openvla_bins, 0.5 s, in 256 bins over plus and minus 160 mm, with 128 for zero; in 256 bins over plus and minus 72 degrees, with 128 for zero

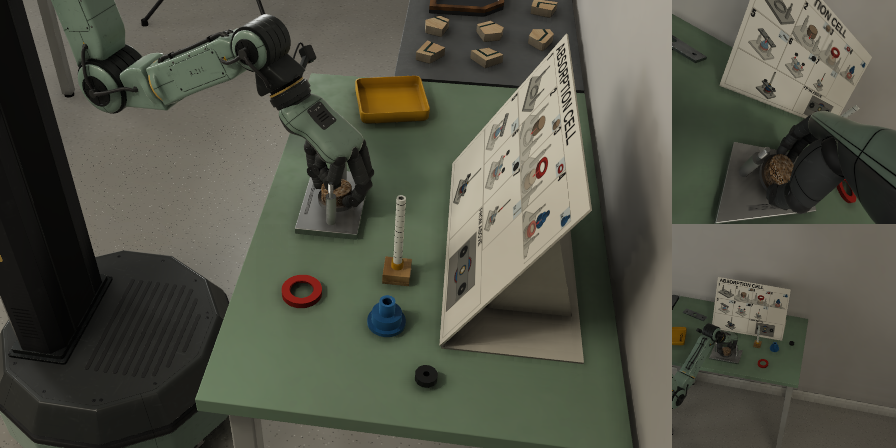R 1 -60 1310, 1 76 65, 81 37 -45, 45, tips 20 23 149, 31 87 150, 8 87 150, -14 52 67. Camera 851, -1 -76 -66

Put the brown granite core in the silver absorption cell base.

128 119 121 128 127 127 142 128 119 128 128 137 128 128 137 128 128 126 132
